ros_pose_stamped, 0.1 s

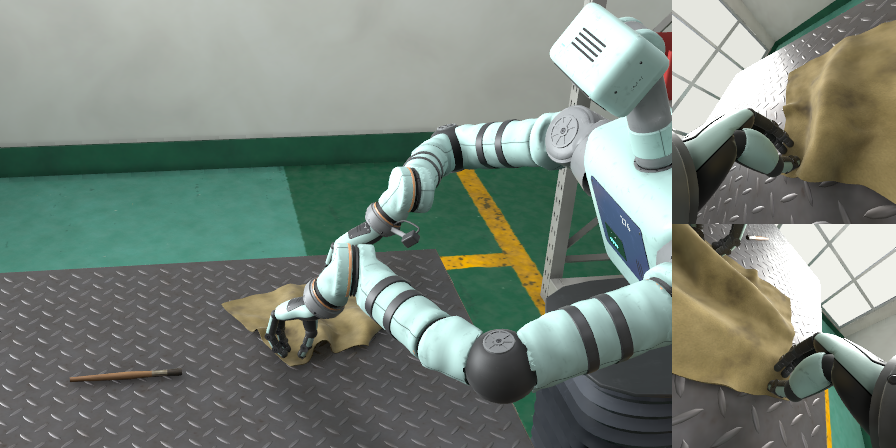R 536 -228 13, 0 0 -100, 99 -17 0, 13, tips 12 26 104, 18 52 105, 3 53 105. L 657 -37 13, 0 -1 -100, -87 50 0, 13, tips 13 -26 105, 18 -52 105, 4 -52 105. Camera 814 1208 913, -15 -87 -47, -99 16 3
right_pose: {position: {x: 0.5360, y: -0.2280, z: 0.0129}, orientation: {x: 0.764, y: 0.646, z: 0.000, w: 0.003}}
right_gripper: {position: 0.0135}
right_thumb: {thumb_x: 0.0124, thumb_y: 0.0262, thumb_z: 0.1044}
right_index: {index_x: 0.0177, index_y: 0.0519, index_z: 0.1054}
right_middle: {middle_x: 0.0035, middle_y: 0.0526, middle_z: 0.1048}
left_pose: {position: {x: 0.6566, y: -0.0368, z: 0.0127}, orientation: {x: 0.499, y: -0.866, z: 0.002, w: 0.002}}
left_gripper: {position: 0.0132}
left_thumb: {thumb_x: 0.0129, thumb_y: -0.0263, thumb_z: 0.1046}
left_index: {index_x: 0.0177, index_y: -0.0523, index_z: 0.1052}
left_middle: {middle_x: 0.0036, middle_y: -0.0519, middle_z: 0.1049}

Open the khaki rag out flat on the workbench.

right_pose: {position: {x: 0.5497, y: -0.2327, z: 0.0101}, orientation: {x: 0.752, y: 0.659, z: 0.000, w: 0.002}}
right_gripper: {position: 0.0140}
right_thumb: {thumb_x: 0.0127, thumb_y: 0.0259, thumb_z: 0.1046}
right_index: {index_x: 0.0177, index_y: 0.0523, index_z: 0.1049}
right_middle: {middle_x: 0.0035, middle_y: 0.0527, middle_z: 0.1043}
left_pose: {position: {x: 0.6726, y: -0.0316, z: 0.0089}, orientation: {x: 0.488, y: -0.873, z: 0.002, w: 0.002}}
left_gripper: {position: 0.0146}
left_thumb: {thumb_x: 0.0128, thumb_y: -0.0260, thumb_z: 0.1048}
left_index: {index_x: 0.0177, index_y: -0.0523, index_z: 0.1058}
left_middle: {middle_x: 0.0036, middle_y: -0.0528, middle_z: 0.1055}
